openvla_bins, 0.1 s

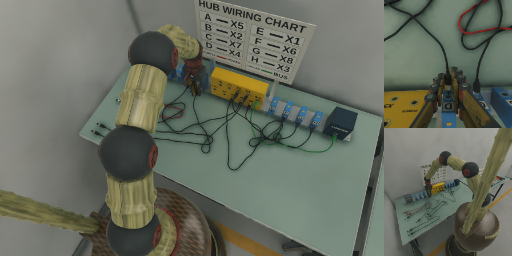R 24 -173 1214, 9 45 89, -89 -37 28, 14. Base. Camera 1923, -9 -45 -89

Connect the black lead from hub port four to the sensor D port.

129 127 128 128 128 128 15 128 128 128
